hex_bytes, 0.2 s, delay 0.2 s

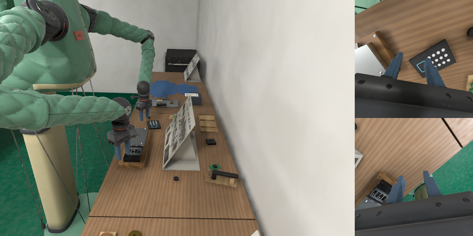R -210 561 823, 0 100 0, -54 0 -84, 40. L -200 667 1416, 0 100 -1, 56 1 83, 47. Base. Camera 745, 1 42 91, 100 -3 0

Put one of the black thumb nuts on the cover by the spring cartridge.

7FA7FA7FC800800800A2B885A6B89F8047E7526A22800800800
